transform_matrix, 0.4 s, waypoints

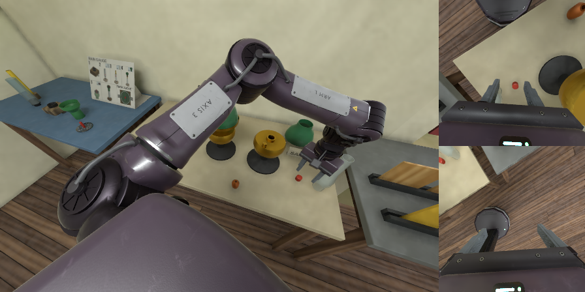R 353 -331 352, 0 0 -100, 0 -100 0, 110. L 553 18 148, -1 0 -100, 17 99 0, 52. Base. Head 44 48. Camera 110 53 631, 48 47 -74, 69 -72 0
right matrix: 1.000 0.000 -0.001 0.353 0.000 -1.000 0.001 -0.331 -0.001 -0.001 -1.000 0.352; gripper: 0.110
left matrix: -0.985 0.169 -0.010 0.553 0.169 0.986 0.003 0.018 0.011 0.001 -1.000 0.148; gripper: 0.052
base: 0.000 0.000 0.000
head: 0.765 0.835

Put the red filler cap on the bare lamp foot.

right matrix: 1.000 0.000 -0.001 0.352 0.000 -1.000 0.001 -0.331 -0.001 -0.001 -1.000 0.352
left matrix: -0.976 0.220 0.002 0.565 0.220 0.976 -0.001 0.042 -0.002 0.000 -1.000 0.089
